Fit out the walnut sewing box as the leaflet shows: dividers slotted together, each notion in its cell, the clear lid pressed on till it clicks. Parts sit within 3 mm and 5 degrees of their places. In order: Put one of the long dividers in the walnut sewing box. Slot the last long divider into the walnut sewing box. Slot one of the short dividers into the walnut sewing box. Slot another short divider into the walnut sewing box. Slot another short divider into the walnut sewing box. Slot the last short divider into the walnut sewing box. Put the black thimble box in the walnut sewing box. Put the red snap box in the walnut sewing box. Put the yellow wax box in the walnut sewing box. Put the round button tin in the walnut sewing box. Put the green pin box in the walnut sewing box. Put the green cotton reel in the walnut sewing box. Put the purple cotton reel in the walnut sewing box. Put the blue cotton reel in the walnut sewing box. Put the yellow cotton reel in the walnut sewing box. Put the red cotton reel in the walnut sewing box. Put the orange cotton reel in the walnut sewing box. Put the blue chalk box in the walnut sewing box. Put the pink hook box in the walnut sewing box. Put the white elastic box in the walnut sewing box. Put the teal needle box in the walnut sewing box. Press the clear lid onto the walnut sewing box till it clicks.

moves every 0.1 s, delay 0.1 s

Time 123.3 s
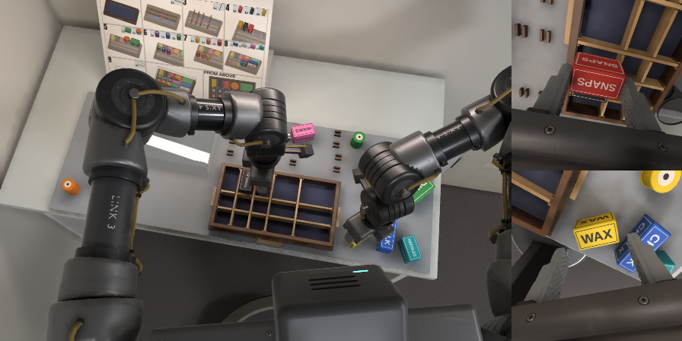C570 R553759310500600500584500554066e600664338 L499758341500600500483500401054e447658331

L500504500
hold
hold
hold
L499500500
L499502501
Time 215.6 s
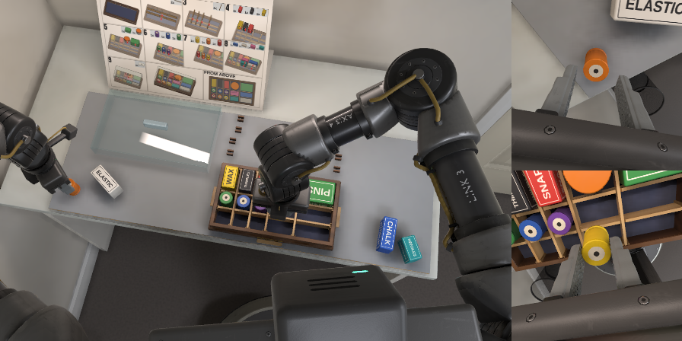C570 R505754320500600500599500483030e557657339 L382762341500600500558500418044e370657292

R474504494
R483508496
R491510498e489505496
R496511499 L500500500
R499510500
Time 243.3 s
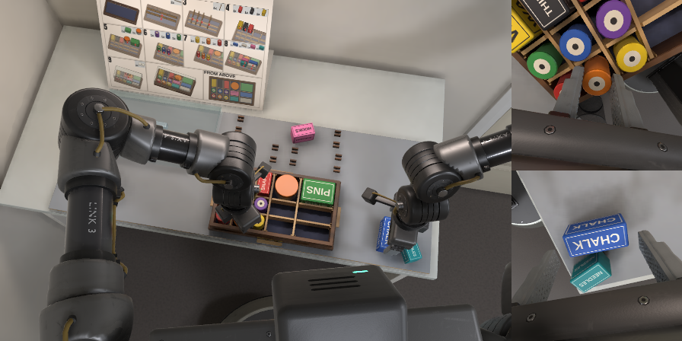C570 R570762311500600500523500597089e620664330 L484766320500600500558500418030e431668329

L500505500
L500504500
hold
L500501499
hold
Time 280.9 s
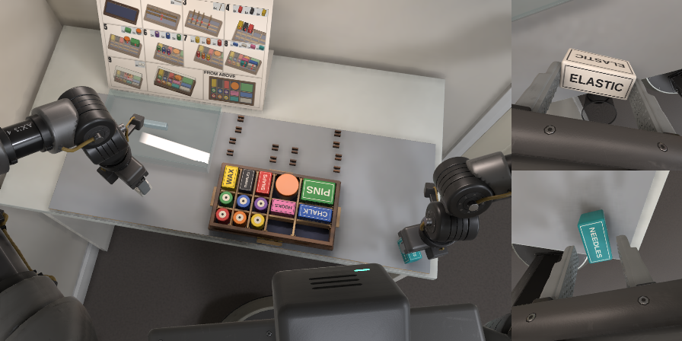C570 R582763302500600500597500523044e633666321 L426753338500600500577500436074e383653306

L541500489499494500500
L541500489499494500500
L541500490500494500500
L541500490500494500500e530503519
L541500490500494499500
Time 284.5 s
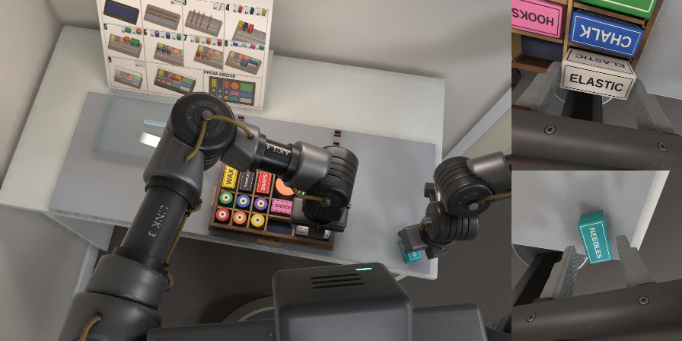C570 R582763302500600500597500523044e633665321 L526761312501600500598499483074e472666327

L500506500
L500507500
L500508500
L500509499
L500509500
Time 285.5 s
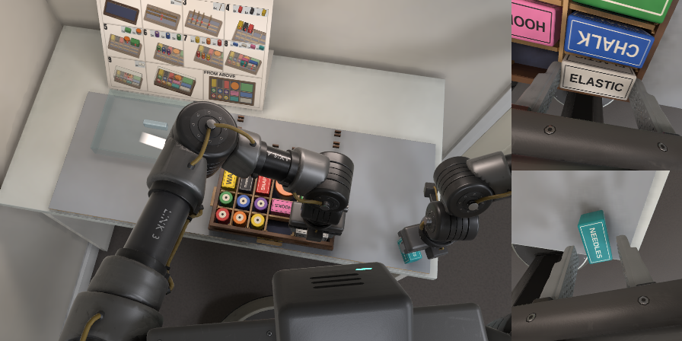C570 R582763303500600500597500523044e633665321 L526768312501600500599499483074e473672325

hold
L500500500500500500514
L499500500500500500511
hold
hold
hold
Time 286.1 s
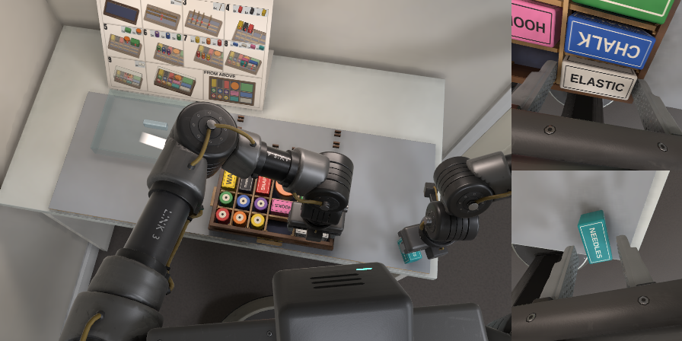C570 R582763302500600500597500523044e633665321 L526768313501600500598499483085e473672325

hold
L501497499
L501495500
L500490500
L499486499
L499482499
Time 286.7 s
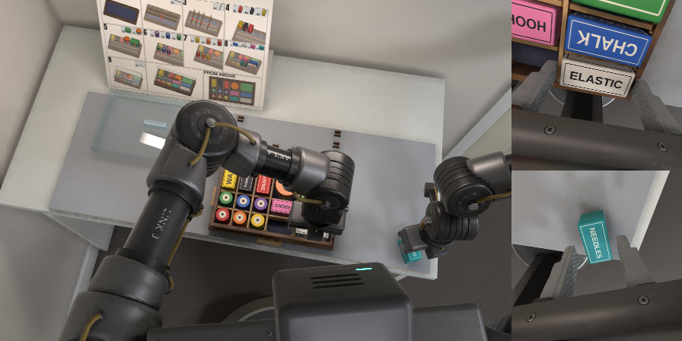C570 R582763302500600500597500523044e633665321 L526766313501600500599499483085e473671326

L499481500
L497481502500499500500
L493482505500497501497
L486486510500493500500
L478490516500489500495e477488507
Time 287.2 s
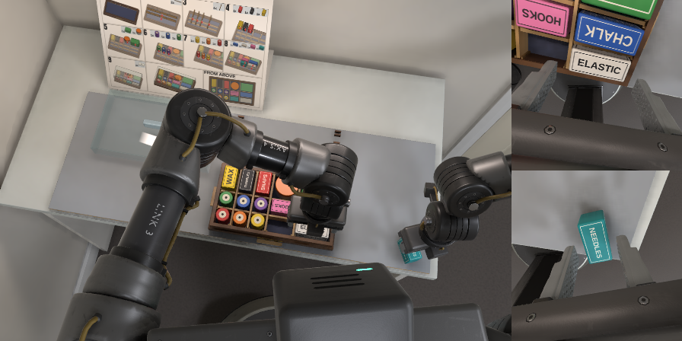C570 R582763302500600500597500523044e633665321 L525757313500600500599500485085e471664327

L470494521500486500495e473482507
L465496524499484500495
L462498526500482500496
L462500527500481500494
L462498528500481500500e462494502
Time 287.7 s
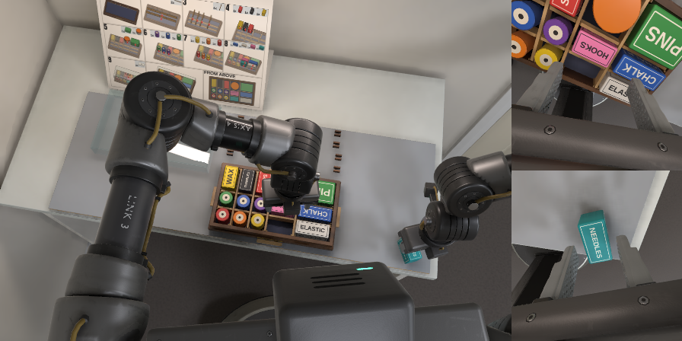C570 R582763302500600500597500523044e633665321 L509753324501600500599499510073e455658331

L462497528500482500496
L461498527500482500500
L461498527500482500496
L461499526500482500500
L461498526500482501496
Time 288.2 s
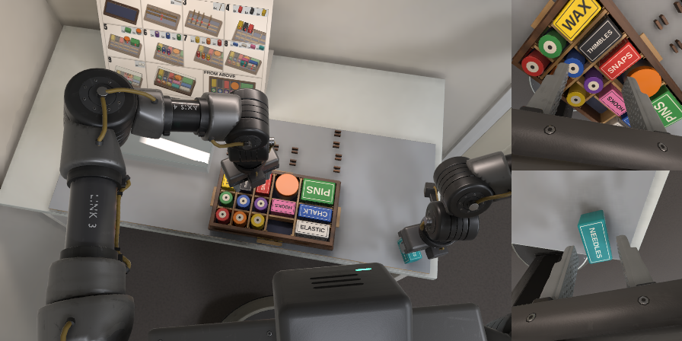C570 R582763302500600500597500523044e633665321 L489753338501600500591499542061e435656330

L462498527500482501500
L462498528500482500496
L462499528500481500500
L462499527500481500495
L461498527500482500500
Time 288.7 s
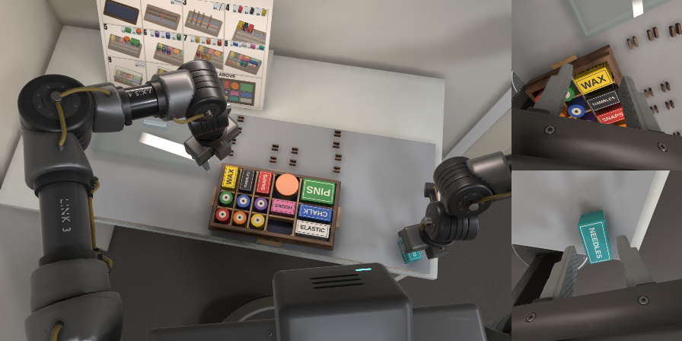C570 R582763302500600500597500523044e633666321 L469752352500600500572500569053e421656327

L462498526501482500496
L462498526501482501500
L462498526500482501496e493497497
L463498526500482500500
L462499527500482500497
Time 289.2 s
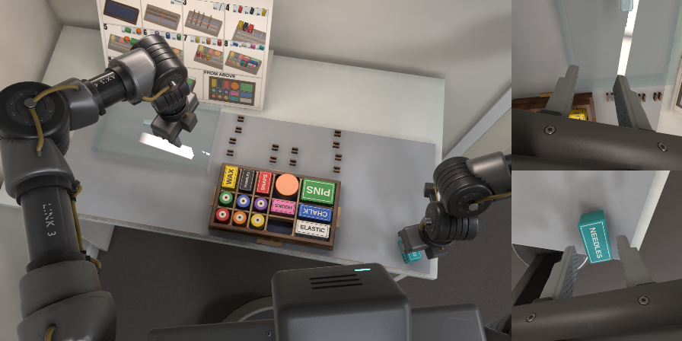C570 R582763302500600500597500523044e633665321 L450751366500600500546500589040e413656325

L465501524500484500500
L471499521501486500500
L480499515501490501500
L487499509501494501500
L495499504500497500500
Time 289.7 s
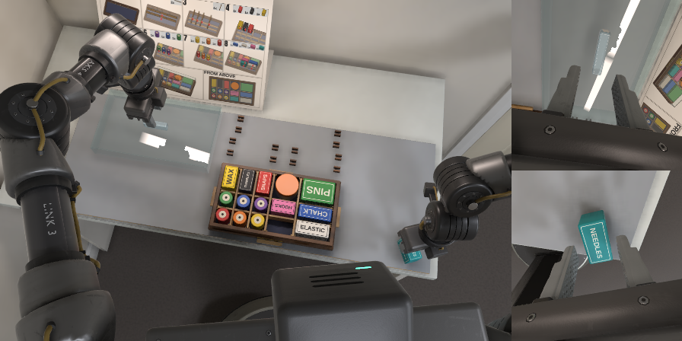C570 R582763303500600500597500523044e633665321 L433751378500600500520500598037e414657325

L499499502500499500503
hold
L500500500500500500496
hold
hold
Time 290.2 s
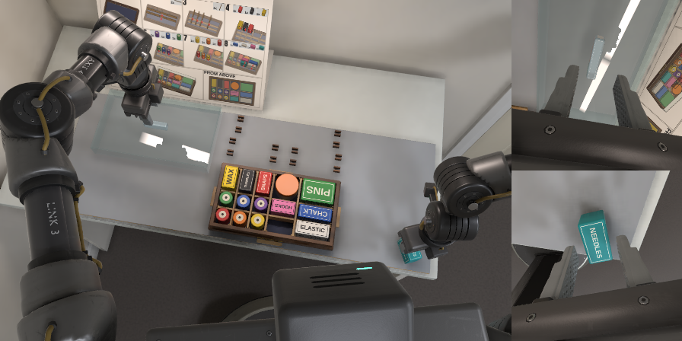C570 R582763303500600500597500523044e633665321 L432750379500600500518500598038e415657325

hold
hold
R500498500
R499496500500500500505
R496495500500501500500
R490495501500502500507 L499500499
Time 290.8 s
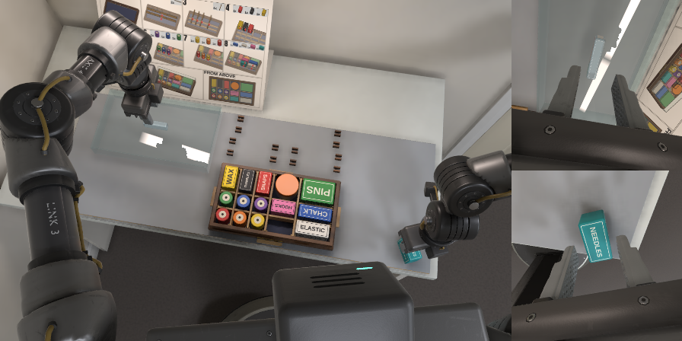C570 R581762303500600500597500523044e633665321 L432750379500600500517500598036e414657325

R482495503500504500500
R475496505500505500505 L499500500
R470497506500506500500
R467499506500507500506 L501500501
R466500506500507500500 L501500500
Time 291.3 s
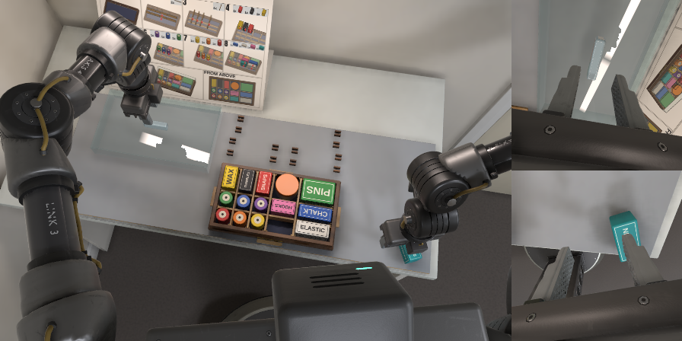C570 R570760305500600500599500515061e621664329 L432750379500600500517500598036e414657325

R466500506500507500505
R466500506500507500500e458497515
R466500506500507500506
R466500507500507500500
R466500507500507500506 L499499500
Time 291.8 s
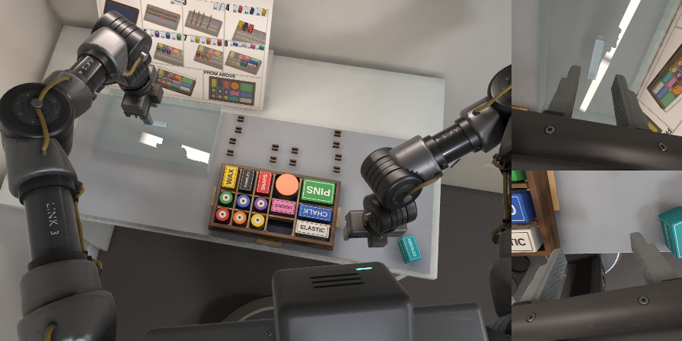C570 R552760308500600500600500502073e600664337 L432750379500600500517500598036e414657325

R467500507500507500500
R467500506500507500505
R467500506500507500500
R467500506500507500504
R472502505500506500500
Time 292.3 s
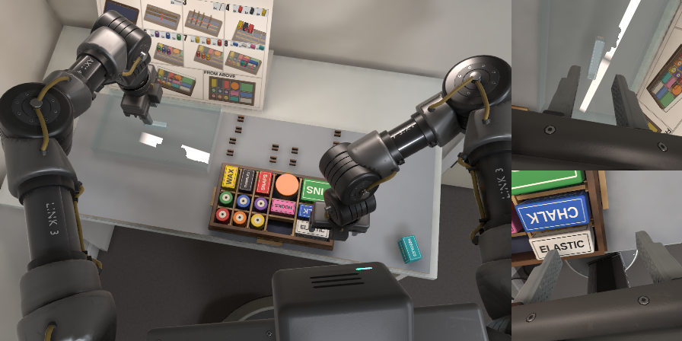C570 R535760312500600500599500489088e582664340 L432750379500600500517500598036e414657325

R477503504500504500500
R486505503500503501500
R492506501
R497505500
R499503500
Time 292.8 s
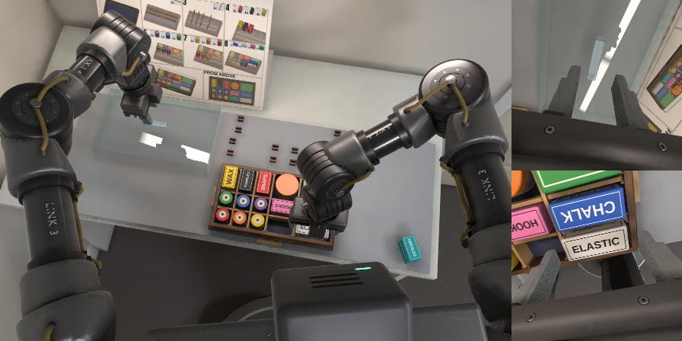C570 R526763313500600500599500483088e574666340 L432750379500600500517500598036e414657325

hold
R500501500
hold
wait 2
R500501500
R500503500 L501500500
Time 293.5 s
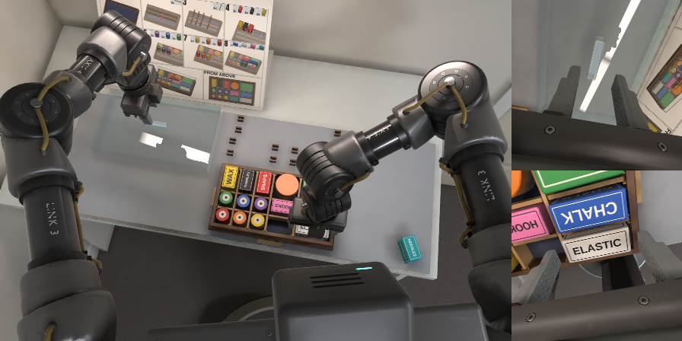C570 R526763313500600500599500483088e574667340 L432750379500600500517500598036e414657325

R500505499
R500507499
R500507499
R500507499e497503499
R500506499
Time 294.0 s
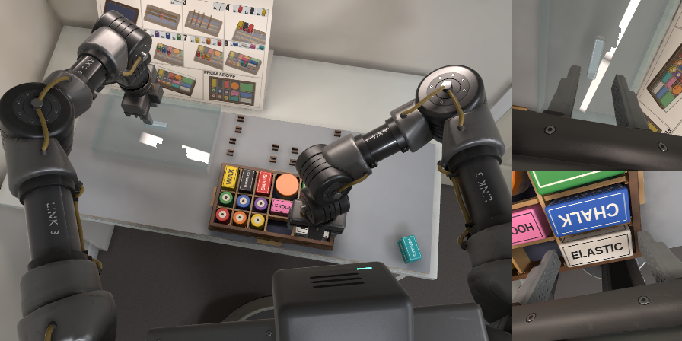C570 R526766313500600500599500483088e573669339 L432750379500600500517500598036e414657325

R500504500
L499500499
hold
L500500500
R500500499
hold
R500500500500500500496
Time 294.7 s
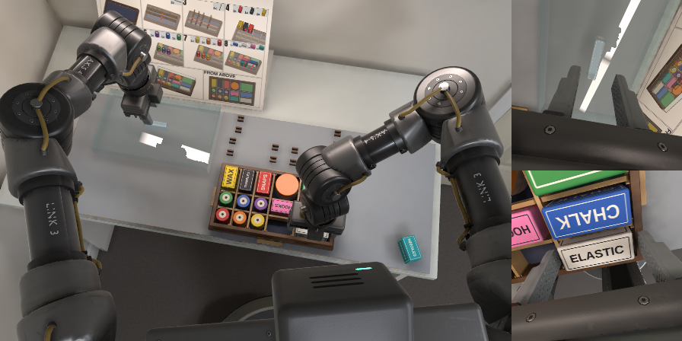C570 R526768313500600500599500483088e573670339 L432750379500600500517500598036e414657325

hold
R500500500
R500500500500500500496
hold
R500500500500500500496
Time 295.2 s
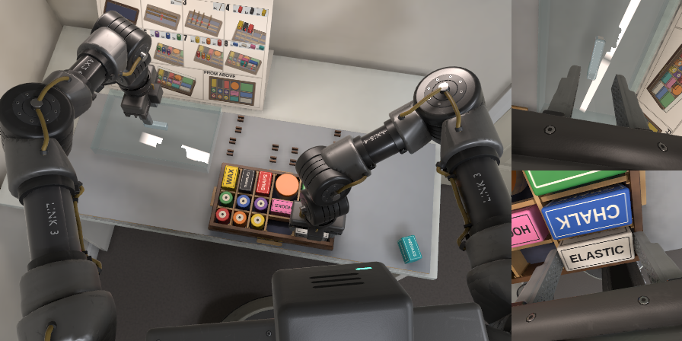C570 R526768313500600500599500483079e573670339 L432750379500600500517500598036e414657325

hold
R500500500500500500496
hold
R500500500500500500496
R500500500500500500505
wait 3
R500499499
hold
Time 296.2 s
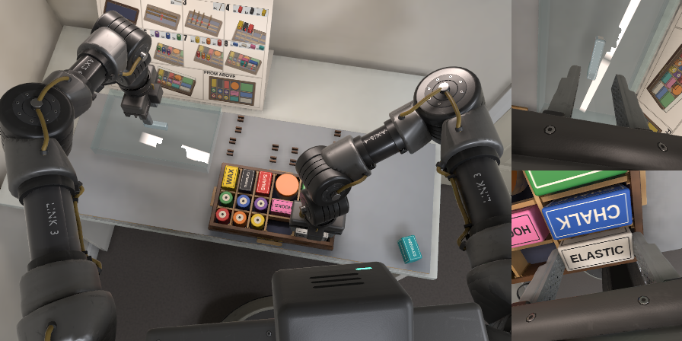C570 R526768313500600500599500483074e573670339 L432750379500600500517500598036e414657325

R500499499
hold
R501500499
R501501499
hold
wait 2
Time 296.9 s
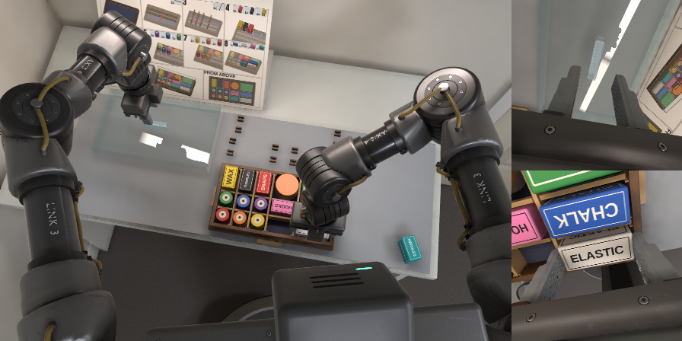C570 R526768312500600500599500483074e573670339 L432750379500600500517500598036e414657325

R500500500500500500514
R500500500500500500511
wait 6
R500499499
R500498499
R500496500
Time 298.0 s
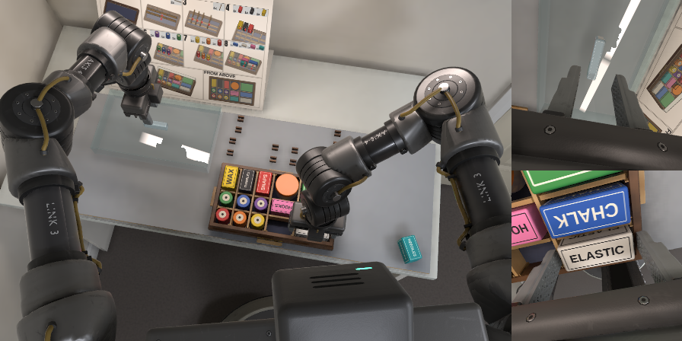C570 R526768312500600500599500483085e573670339 L432750379500600500517500598036e414657325

R500494500
R500493500
R500492500
R500490500
R500488500
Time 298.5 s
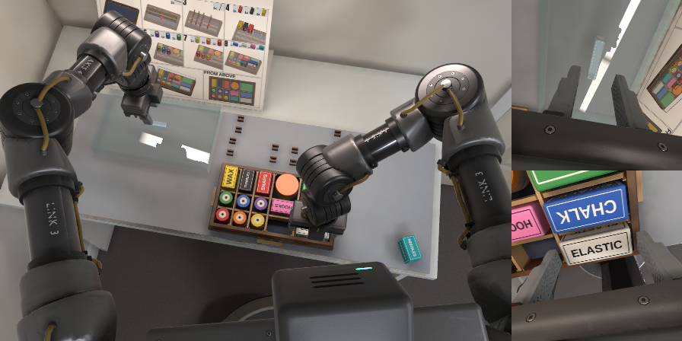C570 R526765312500600500599500483085e573668340 L432750379500600500517500598036e414657325

R500490500
R500493500
R500496500
hold
hold
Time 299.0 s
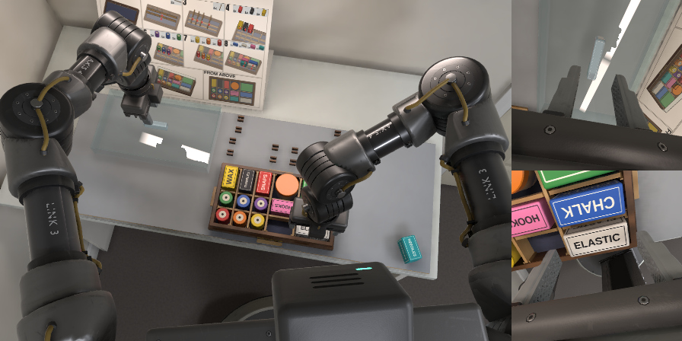C570 R526761312500600500599500483085e573664340 L432750379500600500517500598036e414657325

R504500499500499500503
R510500498500498500496
R519499496500496500500
R527499495500494500496
R534499494501492500496
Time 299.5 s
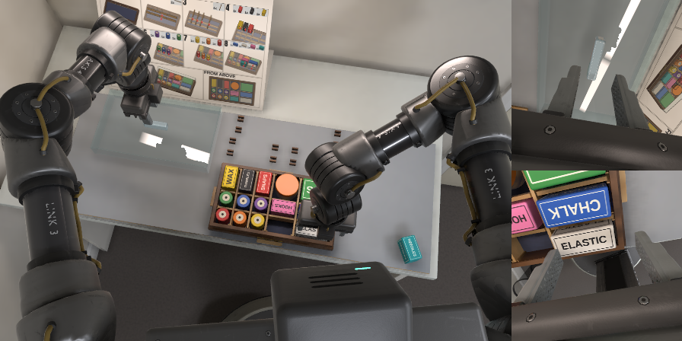C570 R531760311500600500599500487081e577664340 L432750379500600500517500598036e414657325

R539500493500490500500
R541499492500490500500e537497496
R542500492500490499500
R540500492500491499496
R539501493500492500500
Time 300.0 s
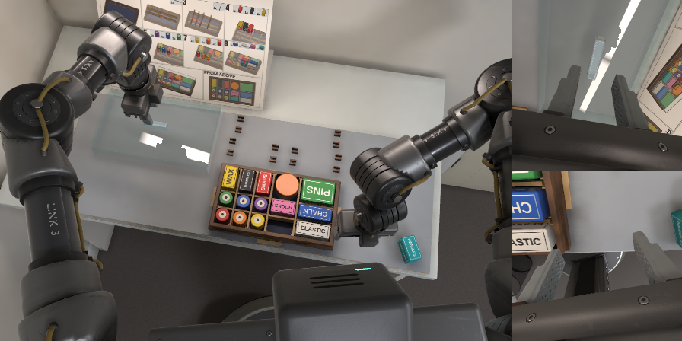C570 R552760308500600500600500504074e595664339 L432750379500600500517500598036e414658325

R538502492500493500496
R537503492500493500500
R536503492500494500496
R534504493500495500500
R532503493500495499496e538499479 L500500500
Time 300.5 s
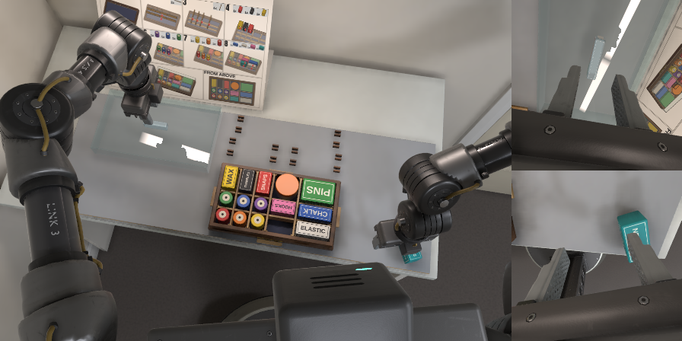C570 R571761304499600500599500517066e618665331 L432750379500600500517500598036e414658325

R527503495500495499500
R518502497500496500496
R512501498
R506499499500499500496
R502500500500500500500
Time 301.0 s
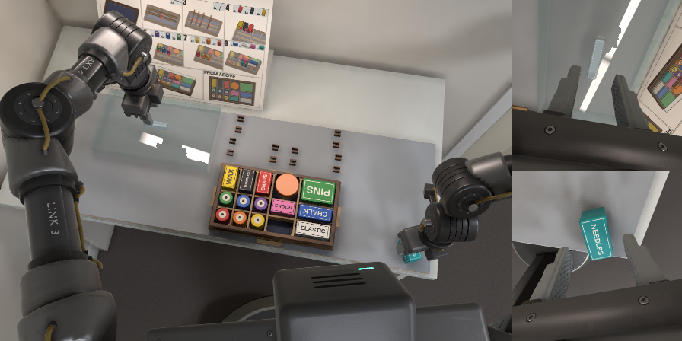C570 R582762302500600500597500523054e633665321 L432750379500600500517500598036e415657325

R499500500500500500496
hold
R500500500500500500496
R500501500
R500503500
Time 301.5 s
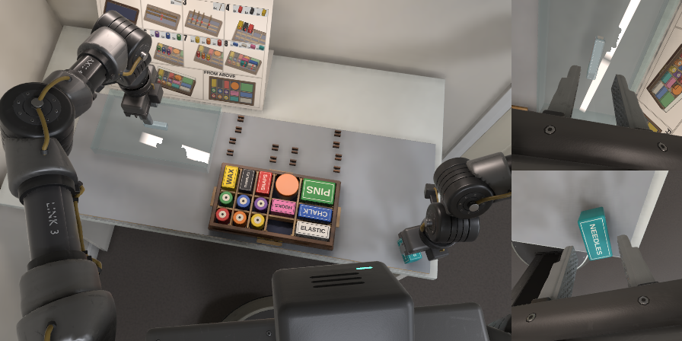C570 R582763302500600500597500523046e633665321 L432750379500600500517500598036e415657325

R499505501
R499508501
R499509501
R499510501500500500503
R499508501
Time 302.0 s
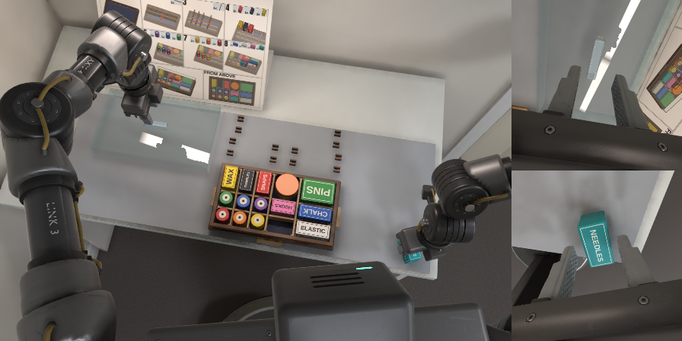C570 R581766302500600500597500523046e633668320 L432750379500600500517500598036e415657325

R499506500500500500496
R499504500
hold
R500500500
hold
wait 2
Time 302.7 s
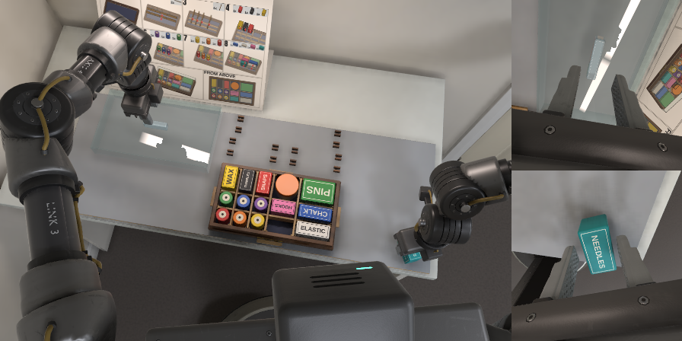C570 R581769302500600500597500523044e633670320 L432750379500600500517500598036e415657325

hold
R500500500500500500493
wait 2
R500500500500500500493
hold
R500500500500500500493
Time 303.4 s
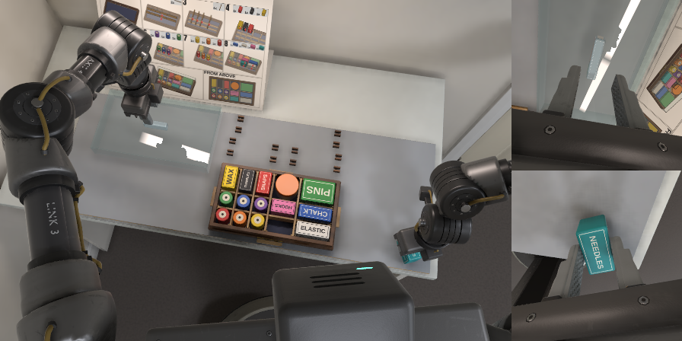C570 R581769302500600500597500523032e633670320 L432750379500600500517500598036e415657325

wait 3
R500500499500500500493
R500500499500500500504
hold
R500500500
hold
hold
R500498500
R500495500
R500490500
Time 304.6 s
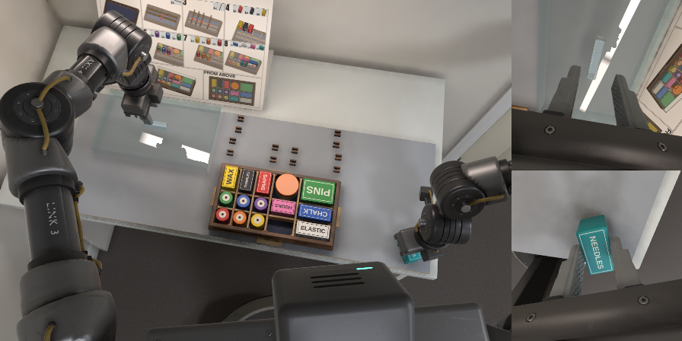C570 R581768302500600500597500523030e633670320 L432750379500600500517500598036e415657325

R500485500
R499482500500499500500e496483506
R497480500500498500500
R492482502500496500500
R486485503500493499500
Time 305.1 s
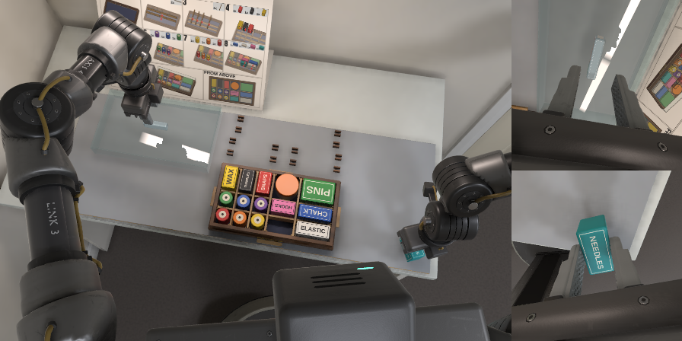C570 R581761302500600500597500524030e632663322 L432750379500600500517500598036e415657325

R477489504500488499500
R470492506500485500500 L499500500
R466494506499484500500 L500500500
R465495505500483500500
R464495506500482500500
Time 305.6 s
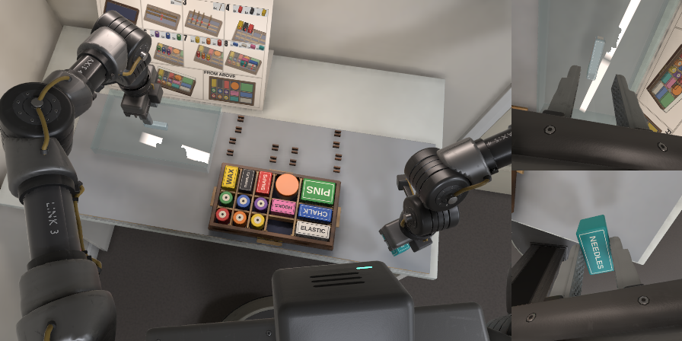C570 R568755305500600500590500544030e616660332 L432750379500600500517500598036e415657325

R464495506500482500500
R463496507500483501500e459494512
R462497507500483501500
R462498506500483500500 L499500499
R461498507500483500500
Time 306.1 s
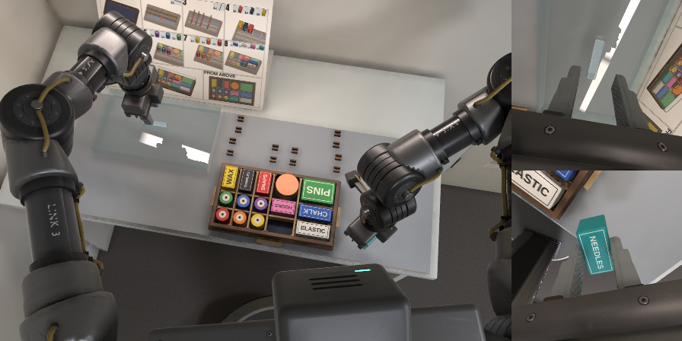C570 R550753308500600500571500570030e594658339 L432751379500600500517500598036e414658325

R461501506500483500500
R461501507500484500500
R461500507500484501500 L500500500
R461499507500484501500
R461499507501483501500e465496497
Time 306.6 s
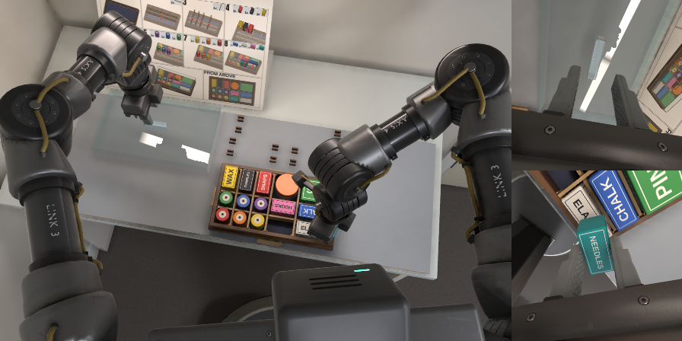C570 R529753312500600500547500588030e575658341 L432750379500600500517500598036e414658325

R461500507501484500500
R466502506500486500500
R472504504500488501500
R480505503500491501500
R488509502500495500500
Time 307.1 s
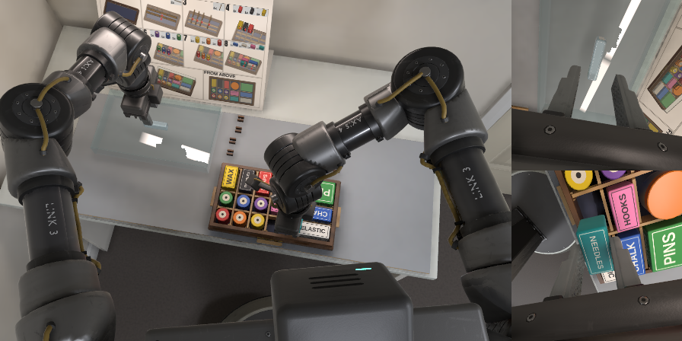C570 R511754315500600500522500597030e559657339 L432751379500600500517500598036e414657325

R495510501500498500500
R499509500 L501499500
R500507500 L500499500
R500504500
R500502500
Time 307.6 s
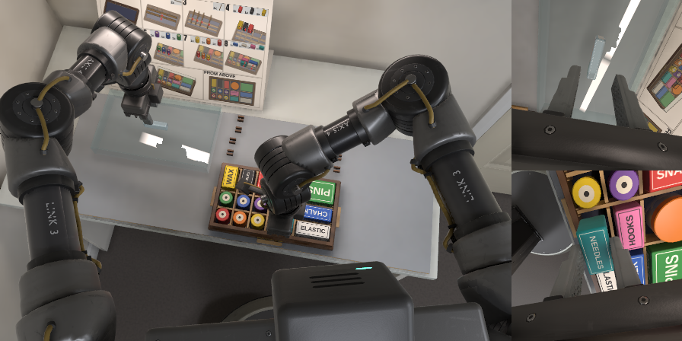C570 R508758316500600500517500598030e556661338 L432750379500600500517500598036e415657325

hold
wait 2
R500500500
R499501500
R500503499 L501500500
R500505499
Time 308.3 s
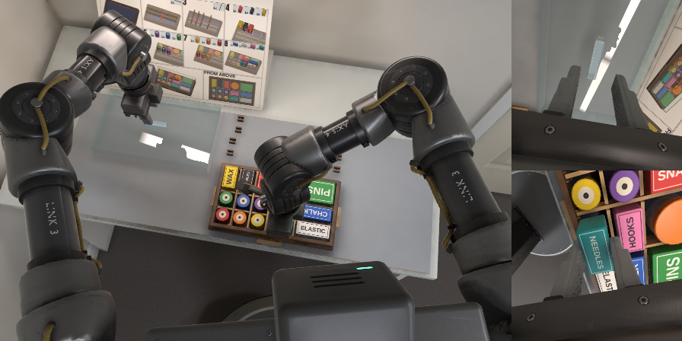C570 R507759316500600500518500598030e556661338 L432750379500600500517500598036e414657325

R500506500
R500507500 L500500500
R500508500
R500508500
R500508500
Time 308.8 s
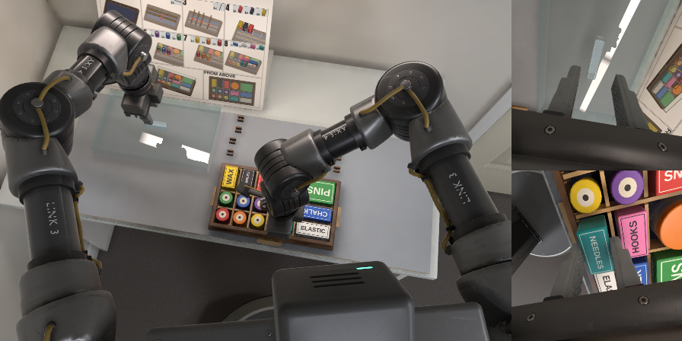C570 R507763315500600499518501598030e556664338 L432750379500600500517500598036e415657325

R500508500
R501507500
R501506500
R500504500
R500503500
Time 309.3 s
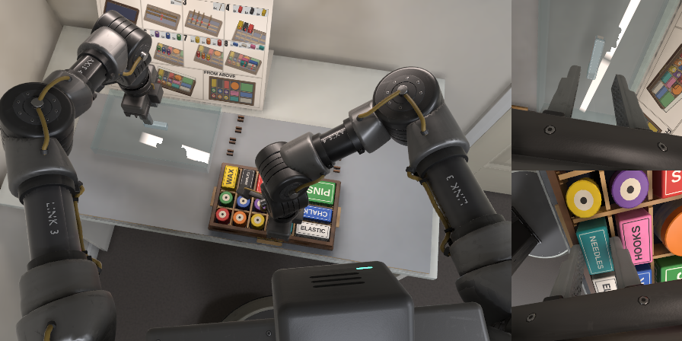C570 R507767316500600499518501598030e556667337 L432750379500600500517500598036e415657325

hold
hold
R500500500500500500514
R500500500500500500503
hold
hold
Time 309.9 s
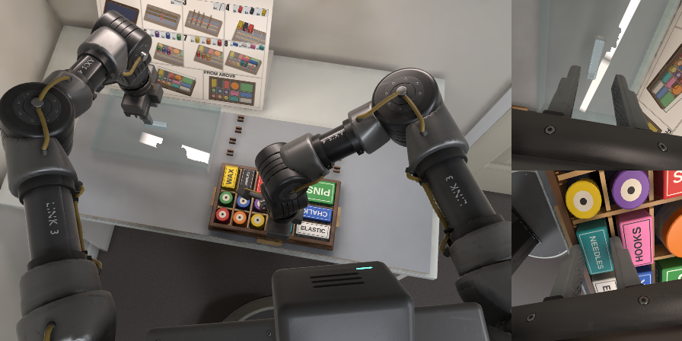C570 R507767316500600500518500598036e556668337 L432750379500600500517500598036e415657325

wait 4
R500499499
R500498499
R500496499
R500495499
R500495500
